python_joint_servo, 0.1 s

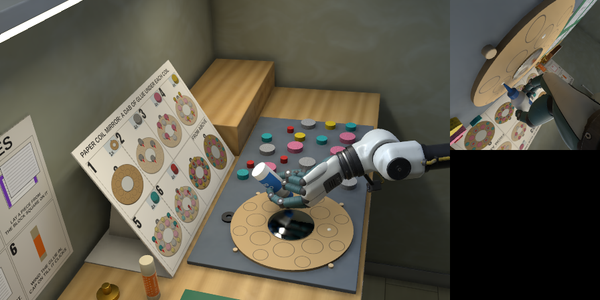R joints -18 24 108 34 -18 -112, 460 -349 71, 89 -43 -16, 36 87 -33, 30, tips 16 24 124, 23 68 125, 7 70 125, -10 43 56, -22 42 51. Torso joints 405. Base. Camera 465 486 684, 10 -84 -53, -99 -8 -7
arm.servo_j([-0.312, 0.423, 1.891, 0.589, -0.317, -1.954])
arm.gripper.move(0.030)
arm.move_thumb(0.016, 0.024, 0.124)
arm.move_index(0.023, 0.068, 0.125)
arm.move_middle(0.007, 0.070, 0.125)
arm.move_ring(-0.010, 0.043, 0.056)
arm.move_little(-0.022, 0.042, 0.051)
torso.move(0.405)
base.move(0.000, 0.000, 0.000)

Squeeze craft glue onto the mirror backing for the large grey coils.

arm.gripper.move(0.015)
arm.move_thumb(0.017, 0.045, 0.118)
arm.move_index(0.022, 0.056, 0.122)
arm.move_middle(0.006, 0.061, 0.123)
arm.move_little(-0.021, 0.042, 0.051)
